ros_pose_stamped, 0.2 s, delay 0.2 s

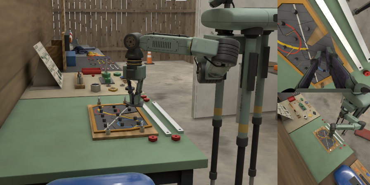R 624 150 91, 0 1 -100, -82 58 0, 12. Base. Camera 864 1446 428, -19 -96 -22, -98 19 0
pose: {position: {x: 0.6244, y: 0.1497, z: 0.0914}, orientation: {x: -0.459, y: 0.888, z: 0.003, w: 0.001}}
gripper: {position: 0.0120}
base: {forward: 0.0000, left: 0.0000, turn_left: 0.000}

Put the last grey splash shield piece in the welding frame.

pose: {position: {x: 0.6274, y: 0.1180, z: 0.0637}, orientation: {x: -0.583, y: 0.813, z: 0.000, w: 0.002}}
gripper: {position: 0.0000}
base: {forward: 0.0001, left: 0.0000, turn_left: 0.000}
